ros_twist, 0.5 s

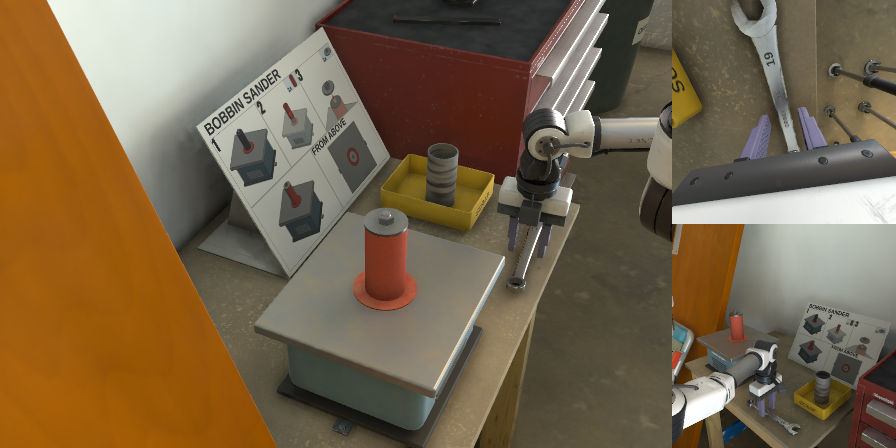R 477 -228 25, 0 0 -100, -99 -11 0, 39. Base. Camera 250 823 877, 40 -69 -61, -88 -48 -3

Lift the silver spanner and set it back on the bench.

twist: {linear: {x: 0.000, y: 0.000, z: -0.021}, angular: {x: 0.00, y: 0.00, z: 0.00}}
gripper: {position: 0.039}
cmd_vel: {linear: {x: 0.000, y: 0.000}, angular: {z: 0.000}}
